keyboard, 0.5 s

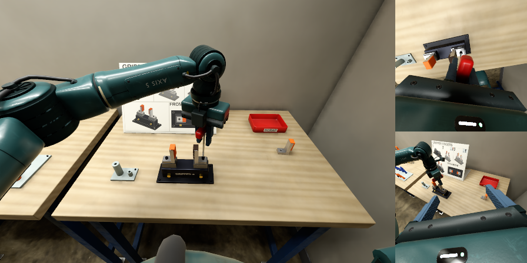R 304 87 191, -46 45 76, 82 -10 56, 110. L 18 308 343, 0 100 1, 90 0 -44, 17. Base. Head -8 39. Camera 469, 0 63 78, 100 0 0

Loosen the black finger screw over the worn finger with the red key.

L> d1 s2 e59 x17
